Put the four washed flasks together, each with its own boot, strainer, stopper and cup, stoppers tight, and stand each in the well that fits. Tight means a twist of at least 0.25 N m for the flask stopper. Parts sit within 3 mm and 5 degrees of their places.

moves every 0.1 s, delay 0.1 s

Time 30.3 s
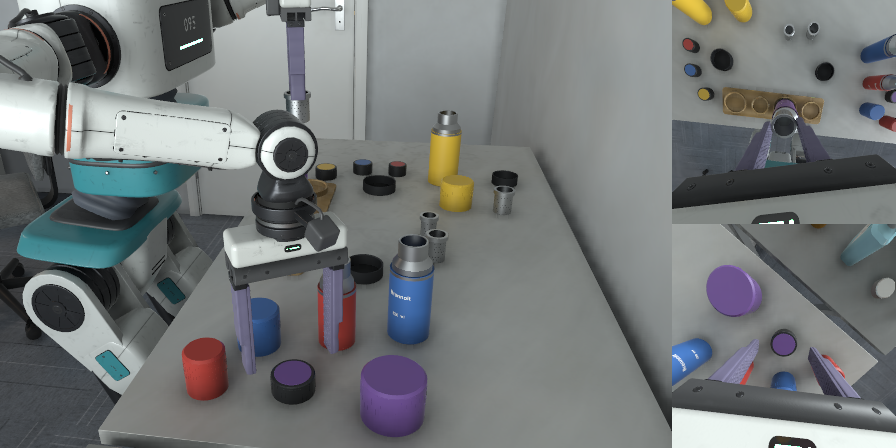C526 R485618392499600500407499463092e415533372 L480564502501600500511500401046e497509574

L490506498
hold
L499501500
hold
hold
hold
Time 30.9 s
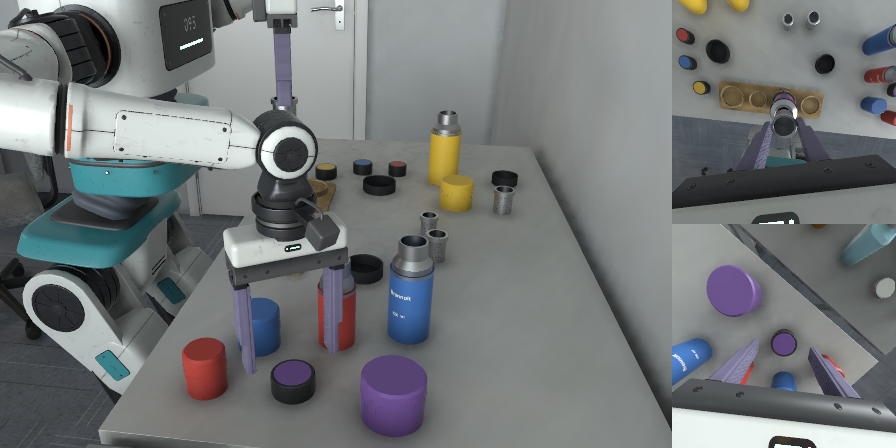C526 R485618392499600500407499463092e415533372 L477566502500600500511500401046e497510573

R500504500500500500485 L499504500
R500509499 L499509500
R501515499 L499511500
R501519499499500500500 L500511500
R501518499 L500513500
R500515500 L500515500
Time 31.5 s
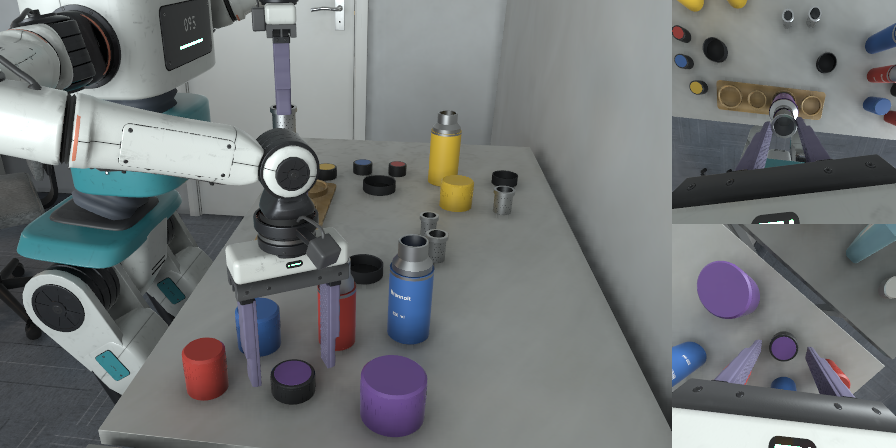C526 R485625392499600499407499463077e417535372 L477571502500600500511500401046e498513573

R500509500 L500516500
R500504500 L501515500
L500512500
L500509500
R500500500 L500506500
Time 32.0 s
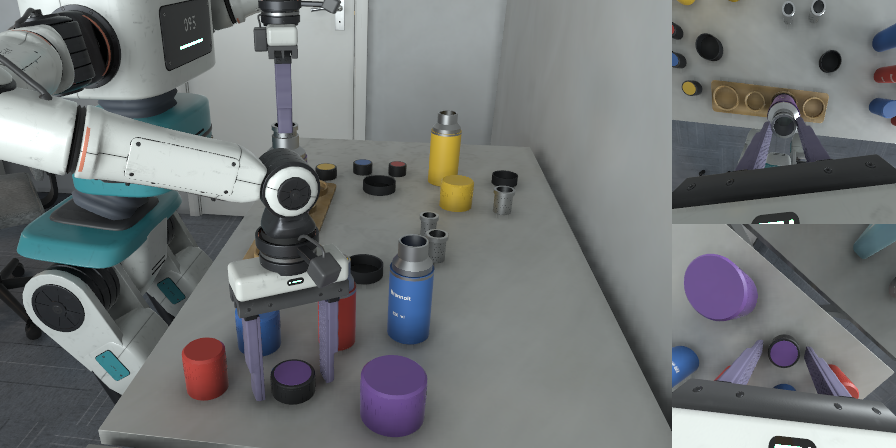C526 R486628392499600499407499463077e418535373 L477578502500600500511500401046e499516573

L500505500
L500503500
L500502500
hold
hold
L500500500
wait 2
R500500500
R500500500500500500460 L500500500500500500540
R500500500500500500460 L500500500500500500540
R500500500500500500460 L500500500500500500540
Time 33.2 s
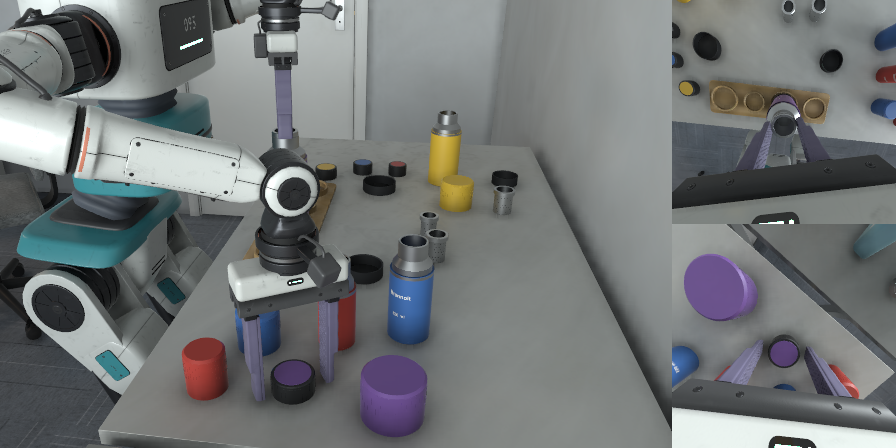C526 R486628392499600499407499463077e418535373 L477580502500600500511500401046e499517573

L500500500500500500540
R500500500500500500460 L500500500500500500540
R500500500500500500490
R500500500500500500490
R500500500500500500490
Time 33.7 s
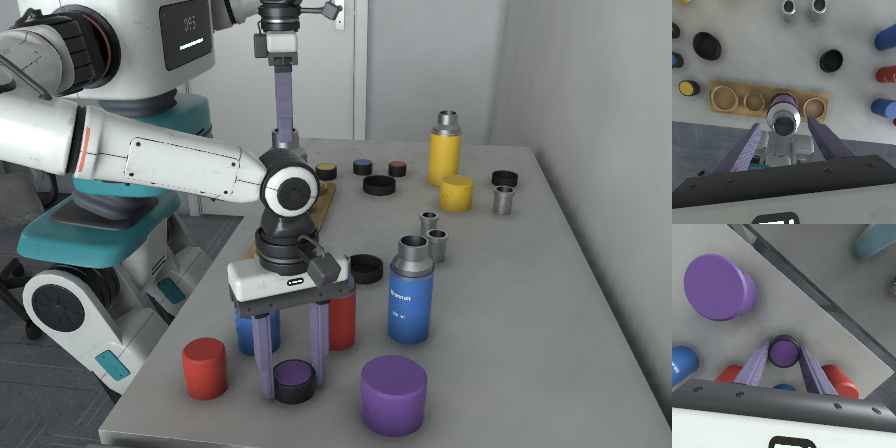C526 R486628392499600499407499463054e418535373 L477580502500600500511500401086e499517573

hold
hold
R500498500 L501499501500501500500
R500493500 L503496502500504498500
R500485502500499500500 L506492505500508496500
R500474505500497500500 L512489510500515492500
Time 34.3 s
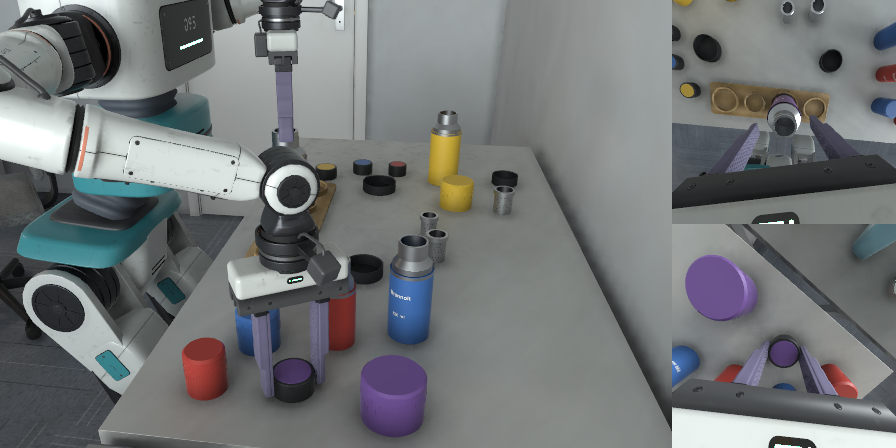C526 R486626392499600499407499463054e417535372 L478579502502600500506499400094e499516574

R499463509500495500500 L519487513499522488500
R497455513500493500500 L525488514498529485500
R496451516500492501500 L527491512496533483500
R496452522500490501500 L525494508493536482500
R497457529500486501500 L521497504490537483500
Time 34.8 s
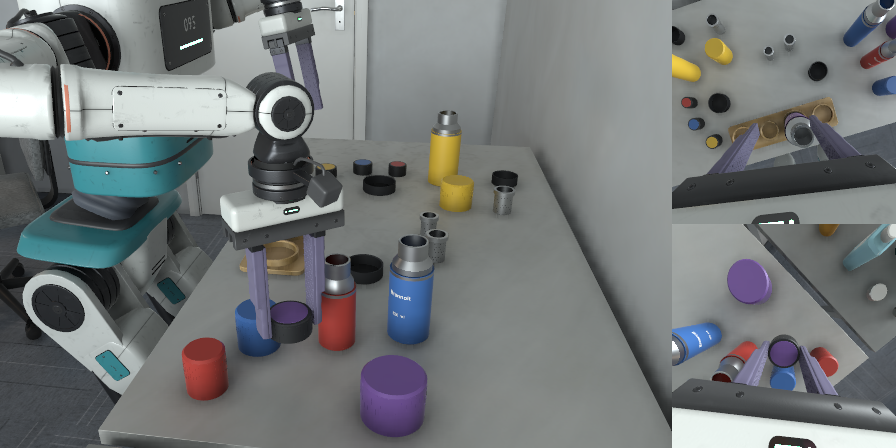C526 R484604398500600499412500452054e414531372 L490573508525596487457499410094e497518590

R497465536500483501500e513484504 L516498500488538484500e482526558
R497473542500480501500 L509498498486538486500
R497480547501477501500 L501498498484537488500
R497485550501476500500 L494500499483535491500
R496487549501476500500 L489502500484533494500
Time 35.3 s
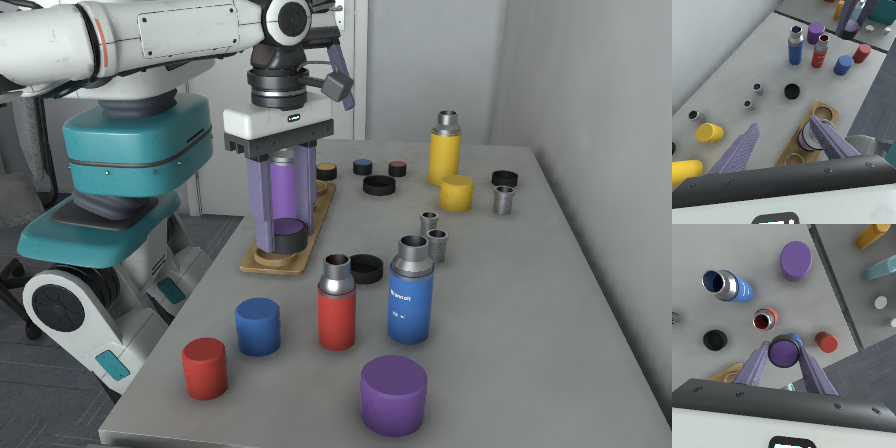C526 R483588420500600499436499424054e425523376 L495572508524579444409499460094e481535622

R495488547501477500500e527483513 L485504502485530496500
R495488548501476500500e529480517 L484511505485528498500
R495486552500474500500 L482519508485527499500e471523518
R496485556500474500500 L482526510487523500500
R496485557501474501500 L484529510489519500500
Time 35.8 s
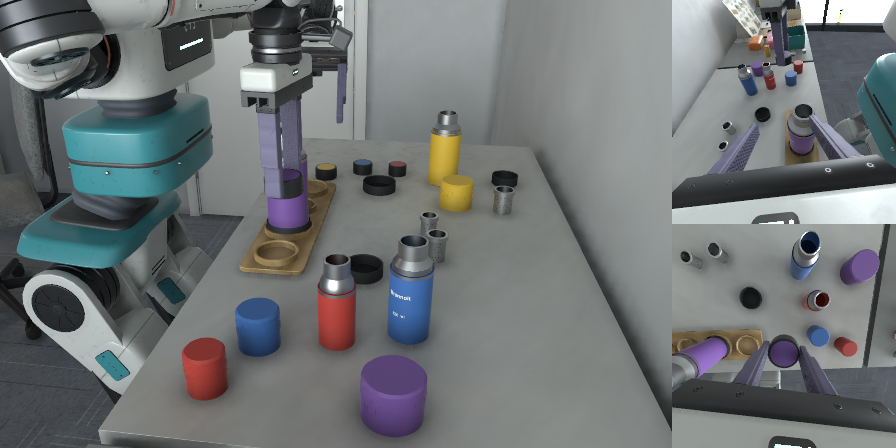C526 R481581448501600498477498403054e443512386 L486578510489559420401499512094e464547634

R495487557501473501500 L488525507492515500500
R495489557501473500500e535484539 L492519505495510501500
R495490557501474500500e532484543 L495512504498506500500
R495490556501474500500
R495493552501475500500
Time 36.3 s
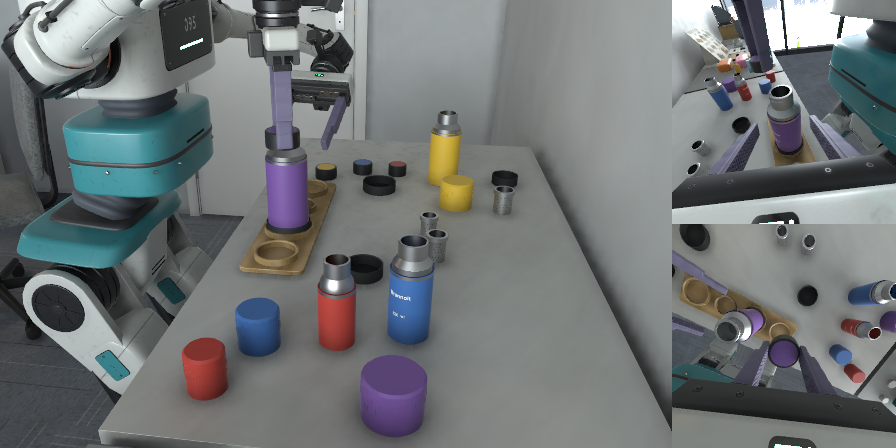C526 R478574479501600498527498404054e463504409 L481588513472550418405501532094e462552634

R495496548501477500500 L500500500
R497500538501482500500
R499502526501487500500e509499523
R500503514501493499500
R500502506501497499500
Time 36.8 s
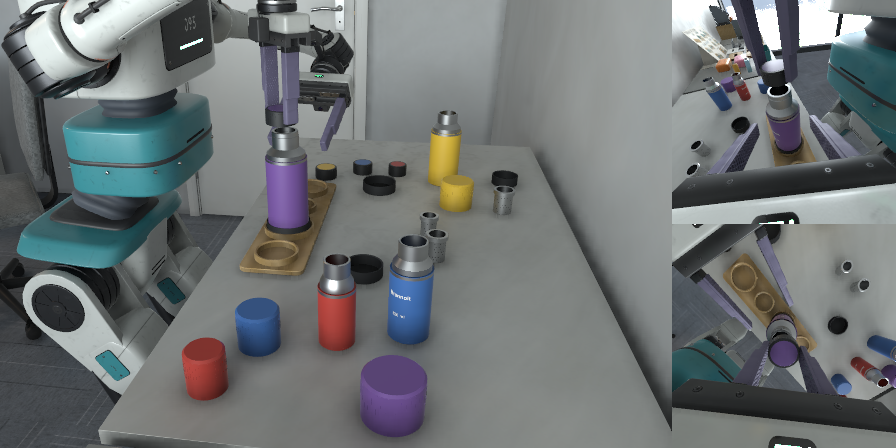C526 R476573500501600499559499419054e470503426 L481588513472550418405501532094e462552634

hold
hold
hold
R502504501 L499503496500500501500
R503509502 L497506491
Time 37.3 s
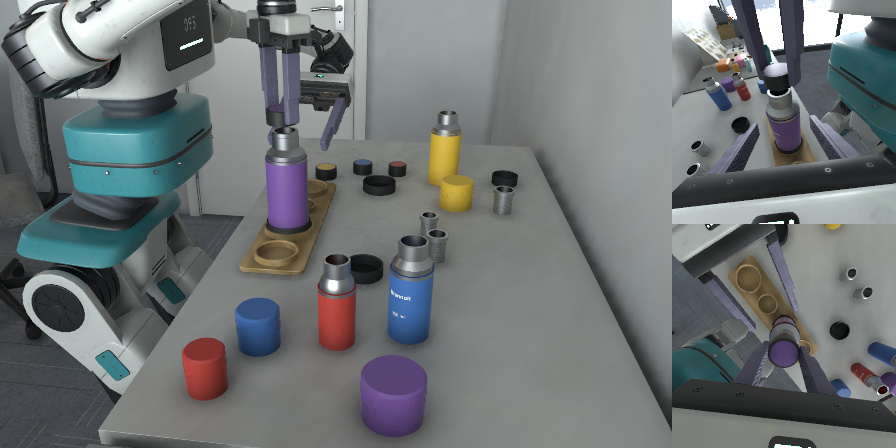C526 R477574501502600500560499420054e471504426 L481589513472550418405500532094e463552634

R503511502 L494509485
R501510502 L492511480
R500509500 L491514477
R500510499 L491515476
R500511500 L493512479
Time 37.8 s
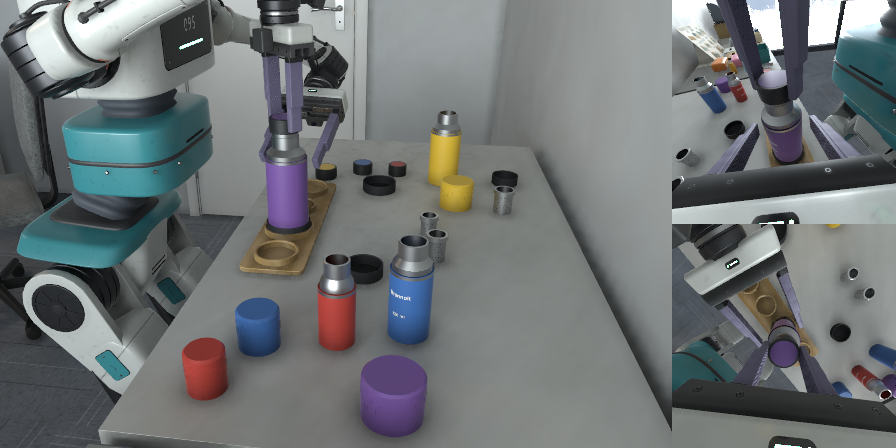C526 R477578501502600499560498420054e472506427 L477595502472550418405500533094e469559628

R501509500501500501500 L496509484
R500503499 L497505491
R500502500 L498503496
R500501500
hold
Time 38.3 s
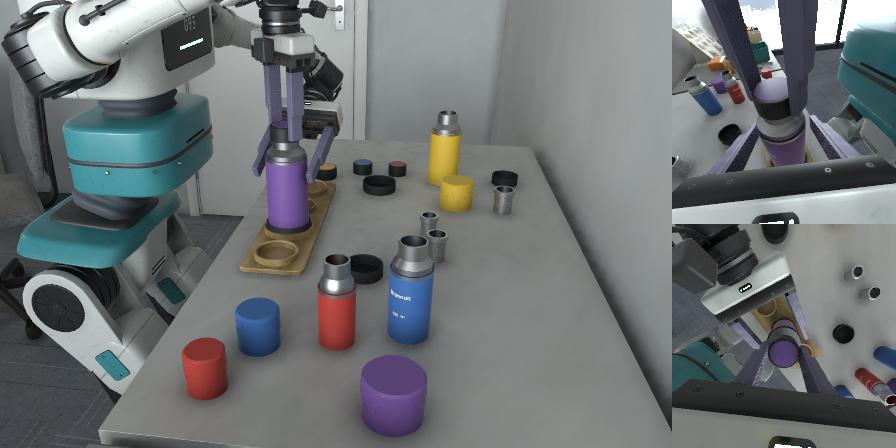C526 R478581501501600500560500420054e473508426 L475598497472550418405500532094e472561625

hold
L501500500500500500460
L501500500500500500460
L500500500500500500460
hold
L498500501500500500460
L498500501500500500490
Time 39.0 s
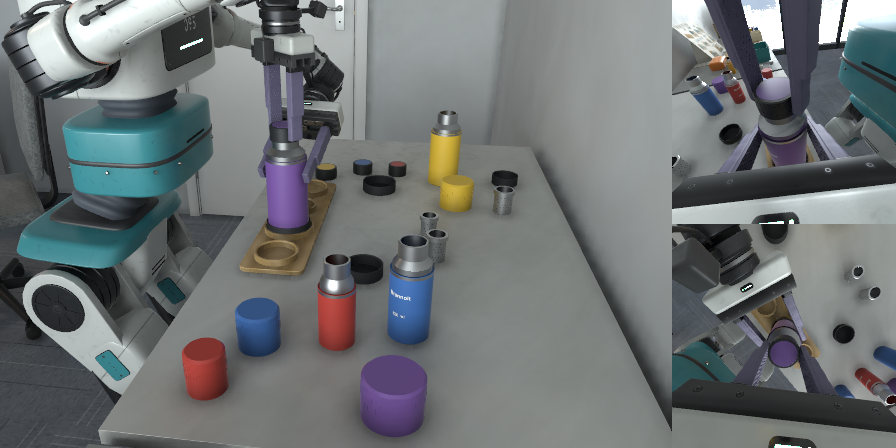C526 R478581501501600500560500420054e473508426 L476598497472550418405500532075e472561625

R501501499499512500500 L498500501500501500490
R501501499499533500500 L499500500500501500490
R501501499500548500500e494485503
R501501500500553500500
R500501500500554501500 L498500501
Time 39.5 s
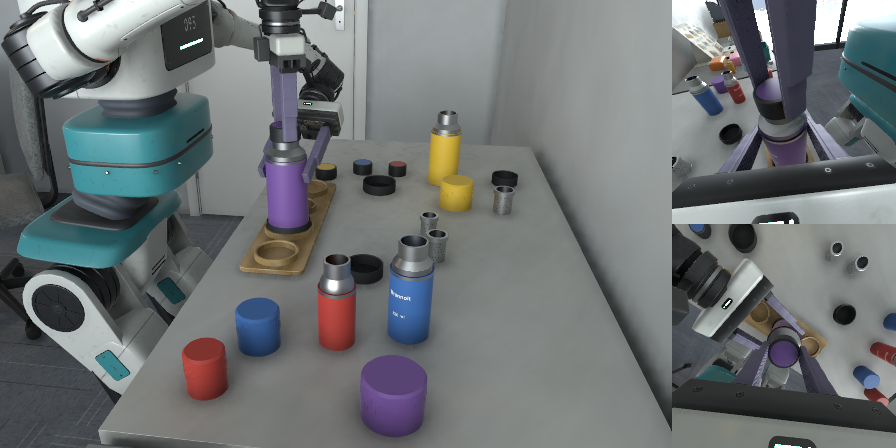C526 R478581501501600500512500401054e471502427 L476598497472550418405500532075e472561625

R500501500500554501500e492484505
R500501500500553500500
R500501500500553500500
R501501500500553500500e490482507 L498500500500500500500
R501501500500554501500
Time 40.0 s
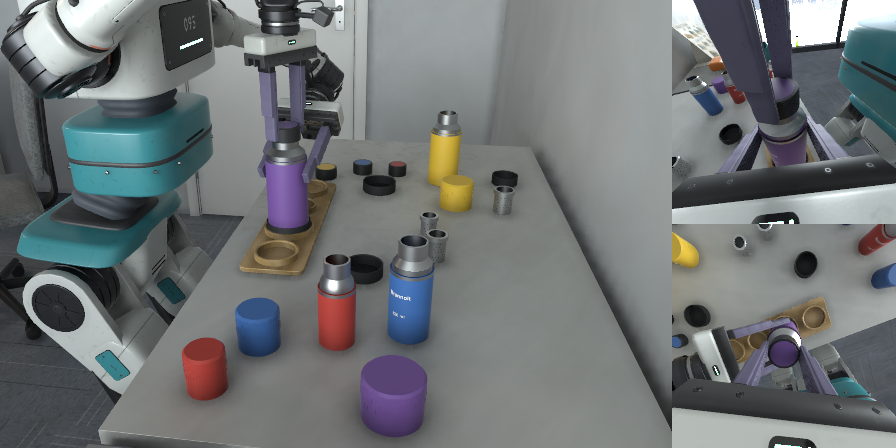C526 R477581501500600500422500437054e466493430 L476598497472550418405500532075e472561625

R501501500500554501500e488482509
R500501500500553500500
R500501501500553500500
R501501500500553500500e487482512
R501501500501553501500
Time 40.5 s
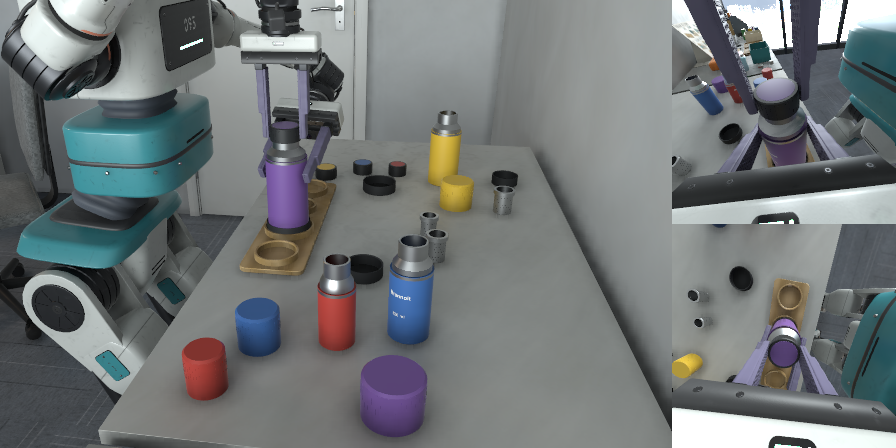C526 R477581501500600500405500532054e459483435 L476598497472550418405500532075e472561625

R501501500501554500500
R501501500500554500500e483482516
R501501500500553500500 L498500501
R501501500500553500500
R501501500501553500500e480484520
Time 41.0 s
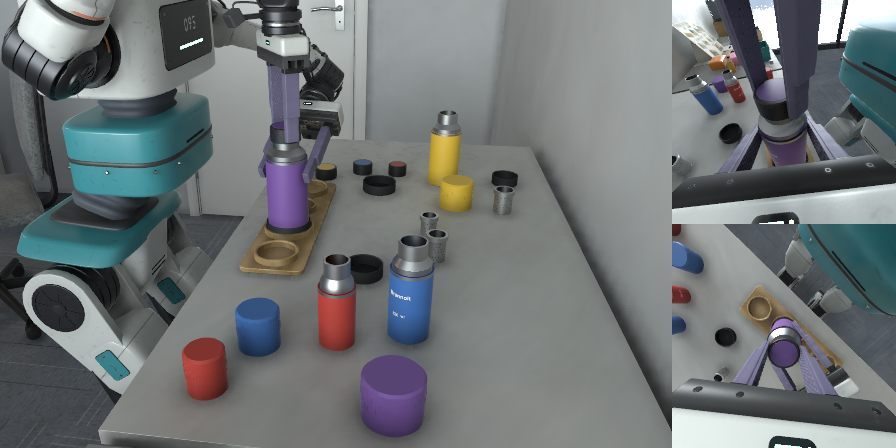C526 R477581502500600501476499597054e450475443 L476598497472550418405500532075e472561625

R501501500501553500500e482487518
R501501500500554500500e491494510
R502500500500554500500e497498503
R502500499500553500500e499499500
R501501499500553499500e499500499
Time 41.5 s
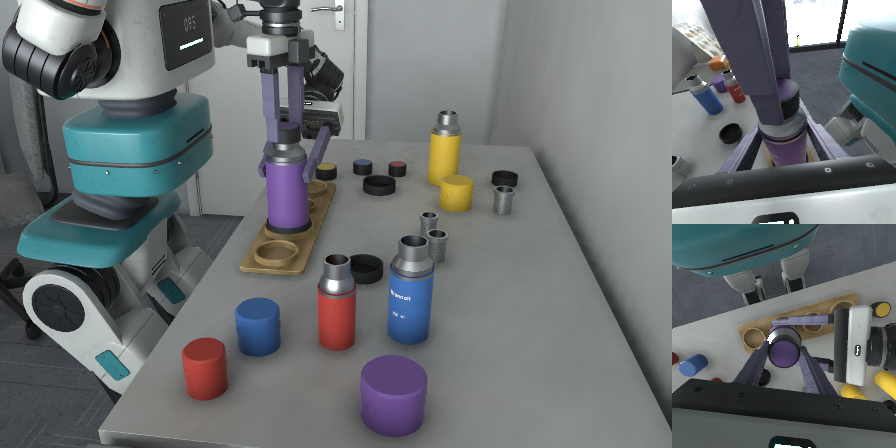C526 R477582502500600501570499572054e445471448 L476598497472550418405500532075e472561625

R501501499500553499500e496498503
R501501499500541500500
R501501499500520500500
hold
hold
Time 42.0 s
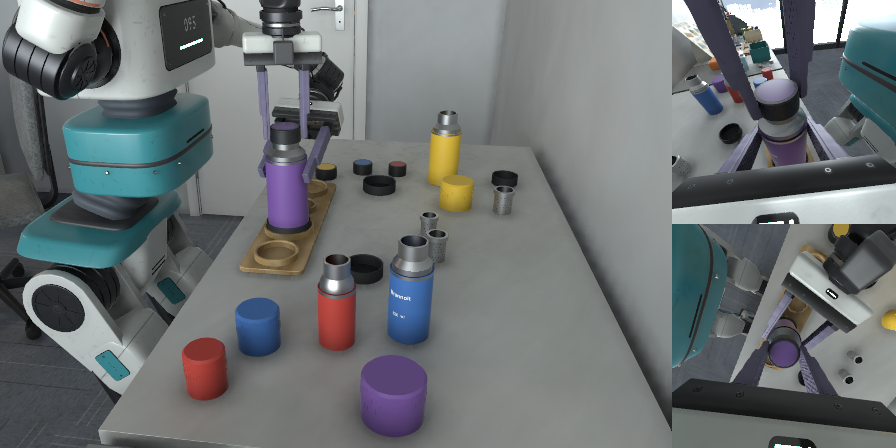C526 R477582502501600501599499512054e443470451 L476598497472550418405500532075e472561625

R500500500500500500500
hold
hold
hold
R500500500500500500500
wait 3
R500500500500500500515
hold
hold
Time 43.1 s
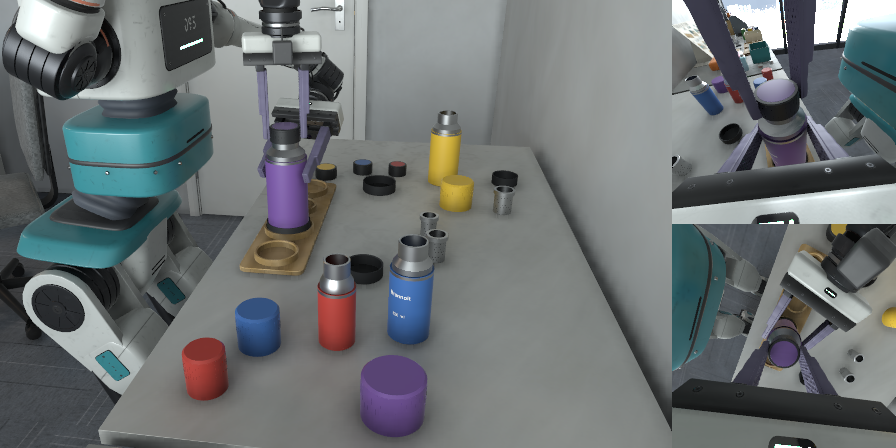C526 R477582502501600501599499511054e443470451 L476598497472550418405500532075e472561625

hold
L499500500
R500500500500486500500
R501499499500465500500
R501499499501452500500
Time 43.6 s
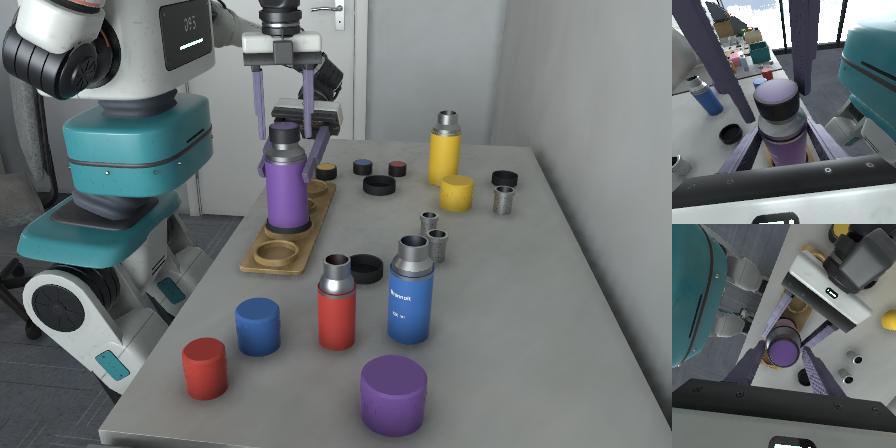C526 R477582502501600501596499527069e446471448 L476598497473550418405501532075e472561625

R501500500500448500500
R500500500500448499500
R501500500500448499500
R500500500500448500500
R500500501500448500500
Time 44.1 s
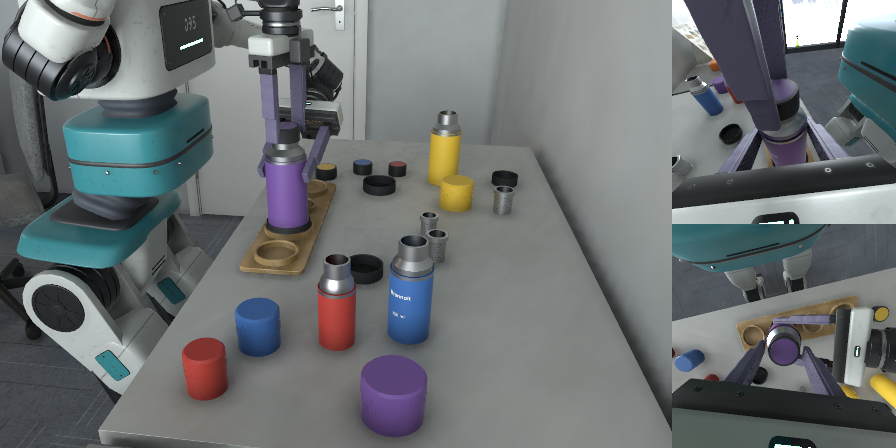C526 R478581502500600502531498595069e456480437 L476598497473550418405501532075e472561625

R500500500500449500500
R500500499500449500500
R500500500500448500500e512516491
R500500500500448499500
R499500501500448499500
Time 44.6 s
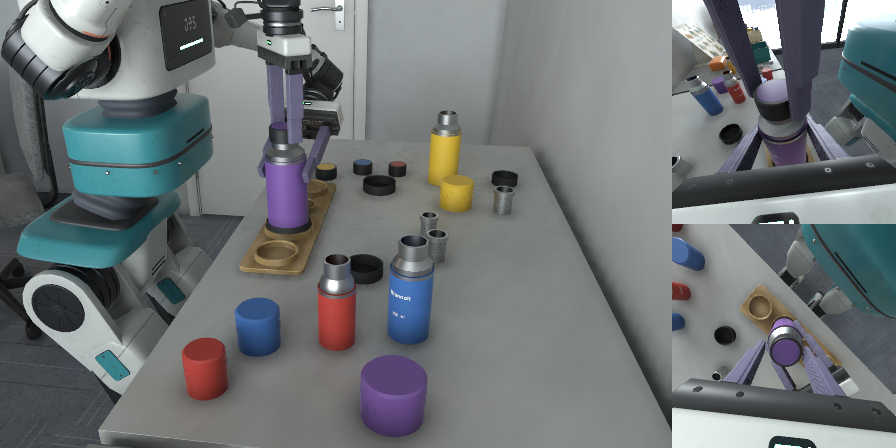C526 R477581501499600501439499579069e463490431 L476598497473550418405501532075e472561625

R499500500500448500500
R500500500500449500500
R500500500500449500500e508514496
R499500500499448500500
R500500500499448500500
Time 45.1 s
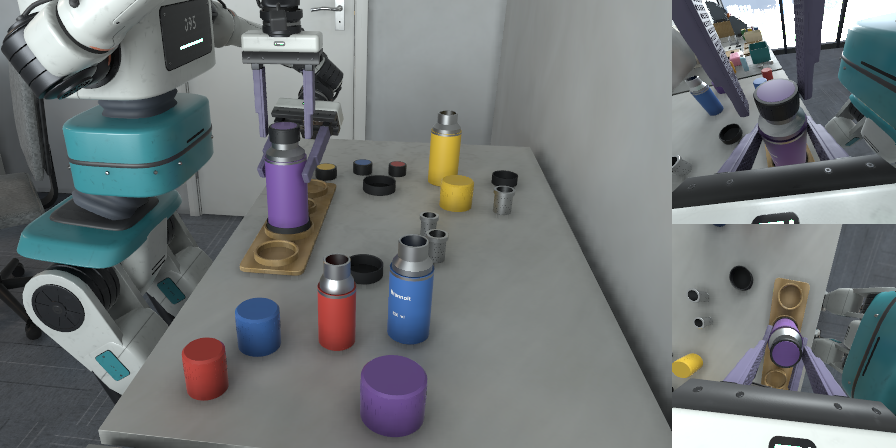C526 R477581501499600500400499493069e469499428 L476598497473550418405501532075e472561625

R500500500500448500500
R500500500500448500500e506514497
R499500500500448500500
R500500500500448500500
R500500499500448500500
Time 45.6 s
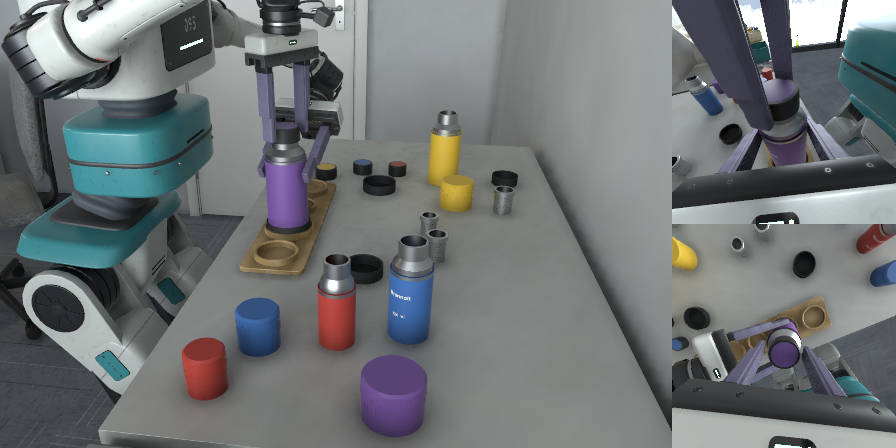C526 R477581501500600500451499413069e473508426 L476598497473550418405501532075e472561625

R500501500500448499500e505512501
R500501501500448499500
R499500500499448500500
R500500500499449500500e504510501
R500500500500449500500
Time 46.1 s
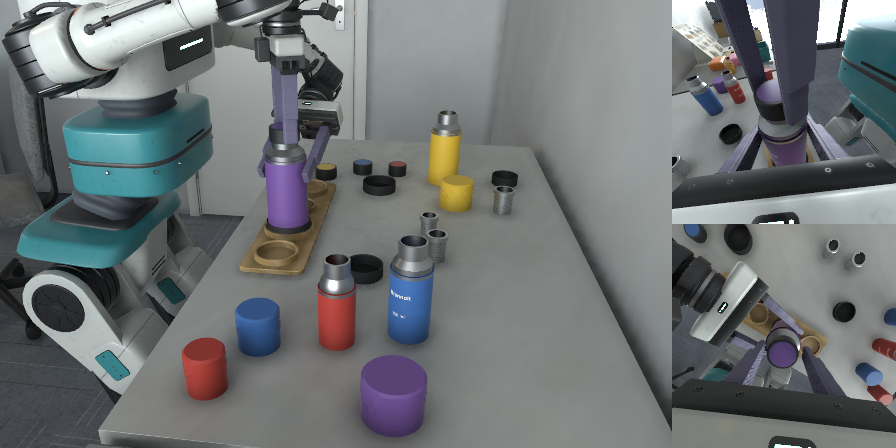C526 R478581501501600500545499411069e475515426 L476598497473550418405501532075e472561625

R500500500500462500500
R500500500500482499500
hold
hold
R500500500500501500460
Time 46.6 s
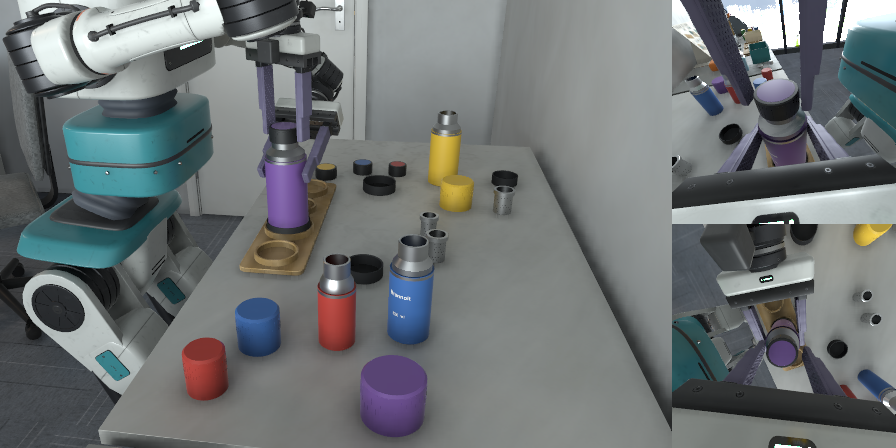C526 R478581501502600500580499440069e476517426 L476598497473550418405501532075e472561625

R500500500500501501460
R500500500500500500460
R500500500500500500500
R501500498499500500460
R501500498500500500490
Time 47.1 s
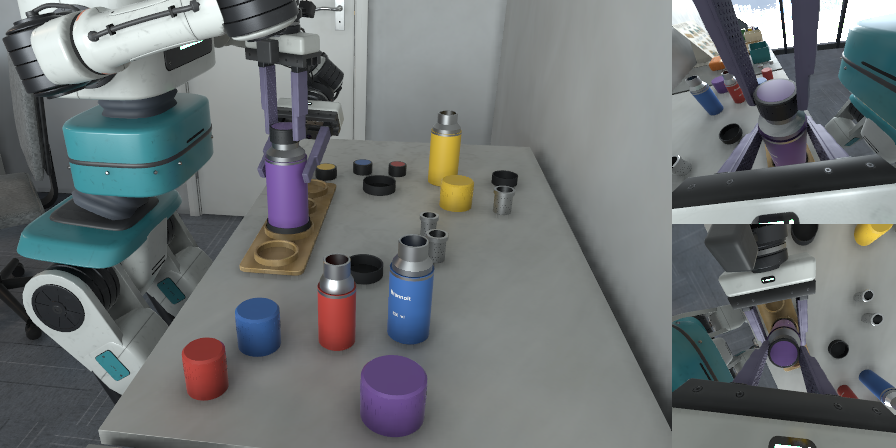C526 R478581502501600501579500439054e476517426 L476598497472550418405500532075e472561625

R501500499500501499490
R501500499499514499490
R501500499499535500500
R502500499500548500500e496488500
R501500499500552500500
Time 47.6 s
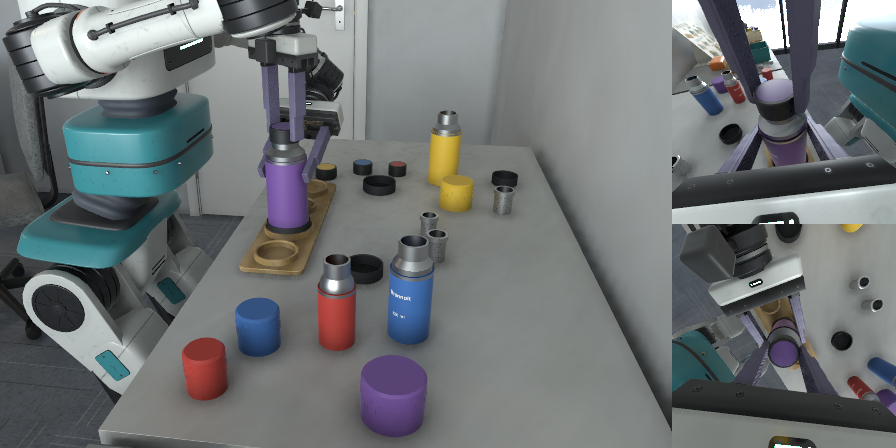C526 R478581501501600500555500416054e475514426 L476598497472550418405500532075e472561625

R501500499500553500500
R501500500500553500500e495485501
R501500500500552500500
R501500500500552500500
R501500500500553500500e493484502
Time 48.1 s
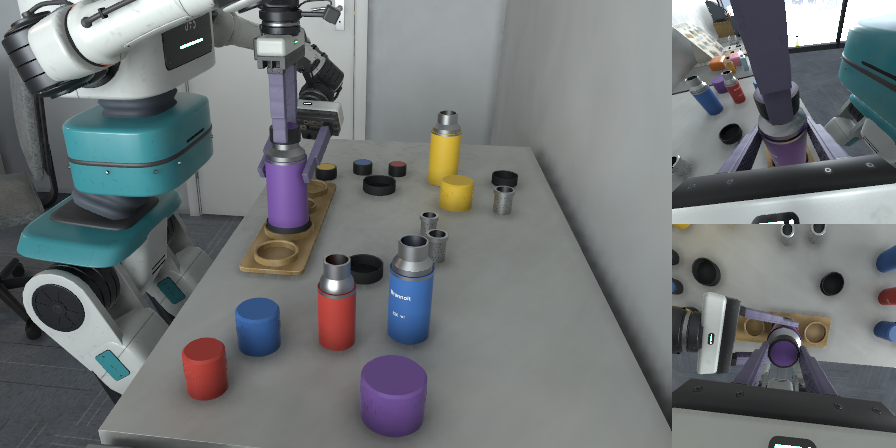C526 R477581501500600499462500408054e473507426 L476598497472550418405500532075e472561625

R501500500500553500500
R501500501500552500500
R501500500501552500500
R501500500501553500500e491483503
R501500500500553500500
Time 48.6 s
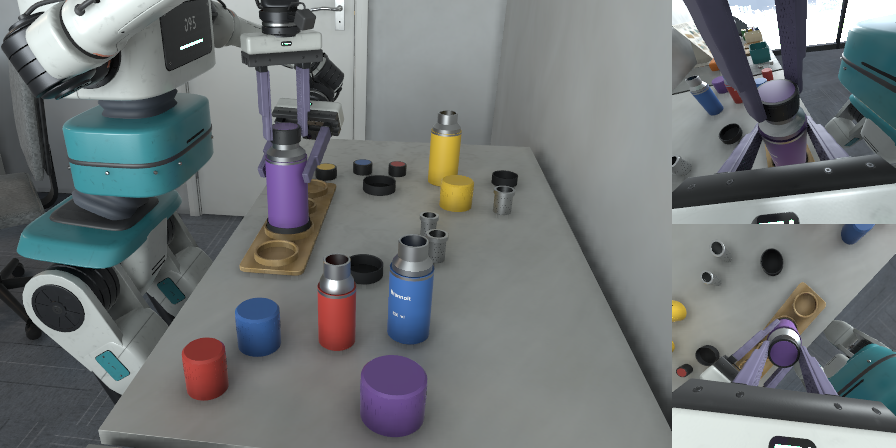C526 R477582501499600500402499480054e469499428 L476598497472550418405500532075e472561625

R501500501500553500500
R501501500501553500500
R501501500501552500500e489482506
R501501500500552500500
R501501501500553500500
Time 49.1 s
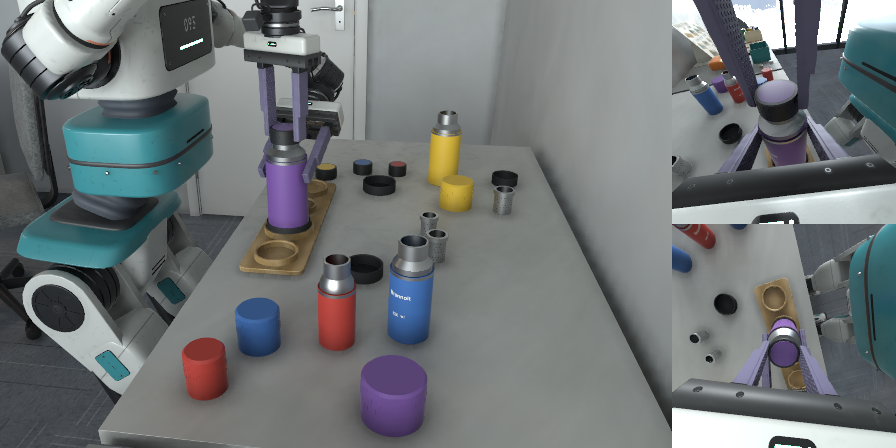C526 R477582501499600501429499570054e463490432 L476598497472550418405500532075e472561625

R502501500501553500500
R501501500501552500500e486482510
R501500500501552500500
R501500500500553500500
R502500500500553500500
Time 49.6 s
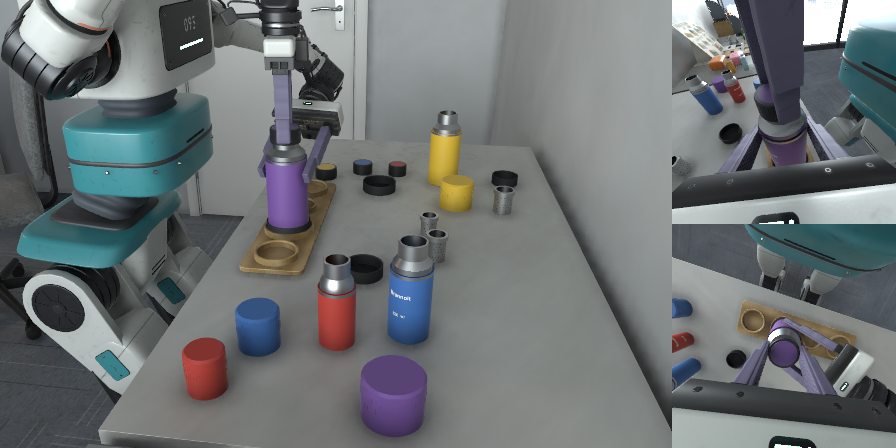C526 R477582502500600501518499598054e456480437 L476598497472550418405500532075e472561625

R502500500500553500500
R502500499500552499500
R502500499500552499500e479483521
R502500499500553500500
R502500499499539499500
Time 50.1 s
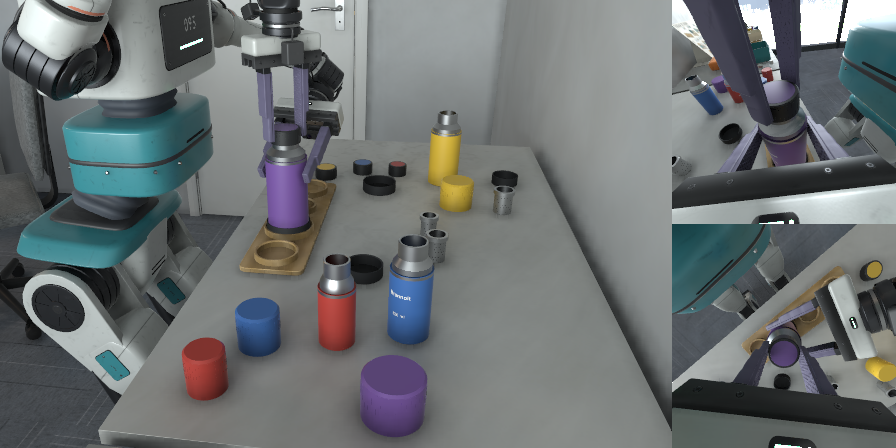C526 R477582502500600502592499540054e447472447 L476598497472550418405500532075e472561625

R502500499499518499500
hold
hold
R500500500500500500500
hold
hold
